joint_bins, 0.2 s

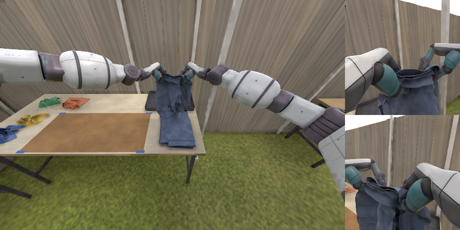R joints 80 45 -71 93 64 -21 44, 844 -54 1223, 29 65 -71, 84 19 52, 6, tips 19 35 154, 33 60 154, 6 64 155. L joints 113 41 -121 93 148 9 -15, 843 39 1222, 29 -65 -71, -84 18 -52, 7, tips 20 -35 155, 31 -62 155, 5 -64 156. Torso joints 564. Base. Head 0 42. Camera 119 0 1551, 74 0 -67, 0 -100 0

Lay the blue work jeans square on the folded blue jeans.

134 125 122 116 147 135 109 0 128 128 128 128 128 128 128 128 128 126 122 131 116 113 124 144 0 128 128 128 128 128 128 128 128 128 127 128 128 128 128 128
